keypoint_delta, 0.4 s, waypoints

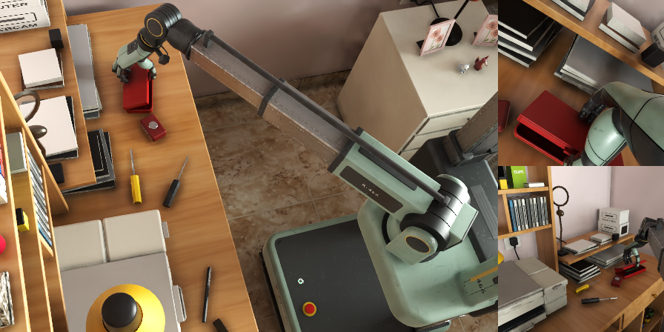R -144 1323 860, 19 98 1, -98 19 -7, 60, tips 15 12 125, 21 86 125, 4 88 125, -12 80 122. Camera 2142, 11 90 41, 99 -12 0

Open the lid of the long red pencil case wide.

R497492499493500500523498503t500509499i500493500m500494500r500500500
